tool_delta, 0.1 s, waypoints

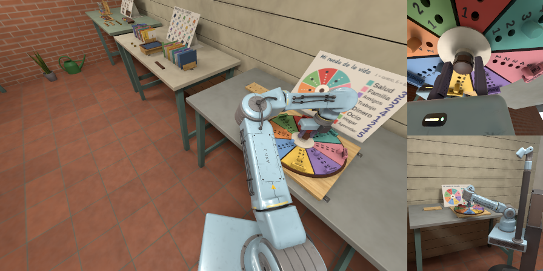R 480 530 457, 0 100 0, 100 0 1, 40. Base. Camera 1449, 0 76 65, 100 0 0

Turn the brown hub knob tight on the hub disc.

R515492500500500394500 B500500500
